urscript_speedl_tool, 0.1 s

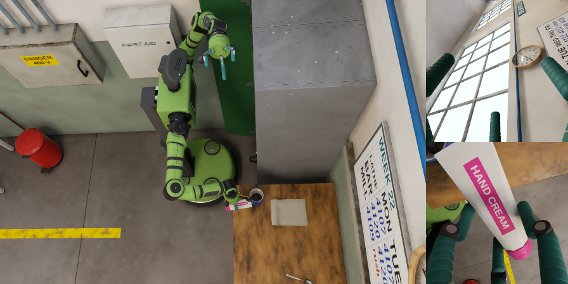R -119 1993 480, 5 99 -15, 32 -16 -93, 56. L -107 1161 792, 8 -18 -98, 10 98 -17, 102. Camera 2159, -11 91 39, 99 12 0

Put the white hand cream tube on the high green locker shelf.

speedl(in_tool([0.004, -0.003, -0.029, -0.04, 0.10, -0.16]), a=5) # right
rq_move(181) # right
speedl(in_tool([0.000, 0.000, 0.000, 0.00, 0.00, 0.00]), a=5) # left
rq_move(0) # left
